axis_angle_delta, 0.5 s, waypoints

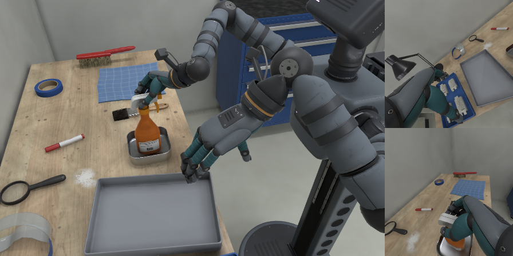R 557 -199 214, 69 8 -72, 11 -99 0, 30, tips 15 21 125, 21 67 126, 4 66 126, -12 68 122, -28 64 109. L 442 196 320, 0 0 -100, -100 0 0, 96, tips 15 12 123, 21 -106 124, 4 -106 125, -13 -107 122, -28 -104 102. Camera 579 579 754, -17 -74 -65, -97 24 -1

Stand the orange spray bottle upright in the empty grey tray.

right position: 0.0 0.0 0.0; gripper: 0.4; thumb: 0.3 3.1 -0.9; index: -0.1 -2.0 -0.6; middle: 0.0 -1.2 -0.4; ring: 0.0 -1.1 -0.1; little: 0.0 -0.4 0.0
left position: -0.1 0.0 0.0; rotation: 0.02 -0.99 0.14 0.1
